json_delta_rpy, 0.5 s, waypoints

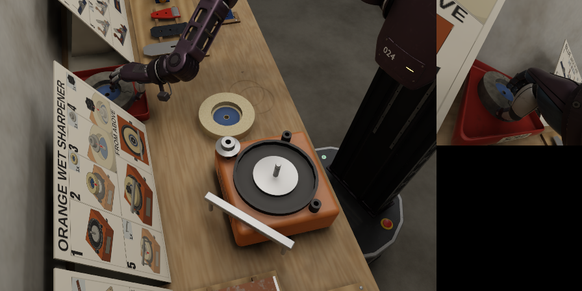R 658 -394 898, 34 -25 -90, 61 -67 42, 46, tips 13 10 104, 17 69 105, 3 67 105, -11 72 102, -23 65 92. Base. Camera 841 322 1676, -32 -47 -82, -84 54 2

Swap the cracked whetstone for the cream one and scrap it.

{"arm": {"position": {"x": -61.0, "y": 21.7, "z": 58.1}, "rotation": {"roll": 5.2, "pitch": 9.5, "yaw": 8.6}, "grip": 0.54, "thumb": {"thumb_x": 0.0, "thumb_y": 0.3, "thumb_z": 0.5}, "index": {"index_x": 0.0, "index_y": -1.2, "index_z": 0.4}, "middle": {"middle_x": 0.1, "middle_y": 0.6, "middle_z": 0.4}, "ring": {"ring_x": 0.0, "ring_y": -4.0, "ring_z": 0.0}, "little": {"little_x": 0.0, "little_y": 4.0, "little_z": 0.0}}, "base": {"forward": -0.2, "left": 0.1, "turn_left": 0.0}}
